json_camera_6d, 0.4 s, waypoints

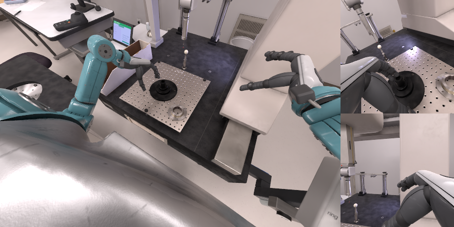R 249 -119 324, -39 -32 86, 63 -78 -1, 96, tips 15 -12 123, 21 106 124, 4 106 125. L -92 -150 536, 28 65 71, -58 70 -41, 83, tips 15 2 125, 21 -95 126, 4 -96 125. Camera 547, 0 -50 -86
{"right": {"position": [0.249, -0.119, 0.324], "rotation": [-0.677, -0.538, -0.503, 0.625, -0.780, -0.007], "gripper": 0.096, "thumb": [0.015, -0.012, 0.123], "index": [0.021, 0.106, 0.124], "middle": [0.004, 0.106, 0.125]}, "left": {"position": [-0.092, -0.150, 0.536], "rotation": [0.765, 0.294, -0.573, -0.580, 0.702, -0.415], "gripper": 0.083, "thumb": [0.015, 0.002, 0.125], "index": [0.021, -0.095, 0.126], "middle": [0.004, -0.096, 0.125]}}

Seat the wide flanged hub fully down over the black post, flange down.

{"right": {"position": [0.249, -0.119, 0.324], "rotation": [-0.677, -0.537, -0.503, 0.625, -0.781, -0.007], "gripper": 0.096, "thumb": [0.015, -0.012, 0.123], "index": [0.021, 0.106, 0.124], "middle": [0.004, 0.106, 0.125]}, "left": {"position": [-0.013, -0.091, 0.527], "rotation": [0.720, 0.223, -0.657, -0.592, 0.693, -0.412], "gripper": 0.082, "thumb": [0.015, 0.002, 0.125], "index": [0.021, -0.096, 0.126], "middle": [0.004, -0.096, 0.125]}}
